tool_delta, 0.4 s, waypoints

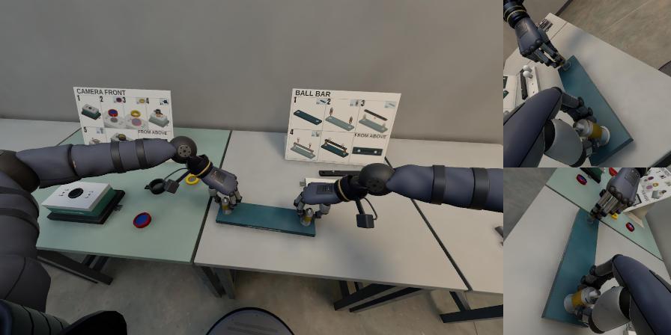R 175 494 284, 0 100 1, -93 -1 35, 17, tips 15 30 124, 25 62 126, 6 62 125, -11 42 56, -22 42 51. L -83 495 324, 1 100 0, -97 1 24, 17, tips 16 -30 124, 25 -63 125, 6 -62 125, -10 -42 56, -22 -42 51. Camera 557, 0 71 70, 100 0 0

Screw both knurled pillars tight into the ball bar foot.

R501501500500500548485t506532487i496481493m500487494r500500500l500500500 L501500500499500546485t502467485i496519492m499515493r499499500l500500500
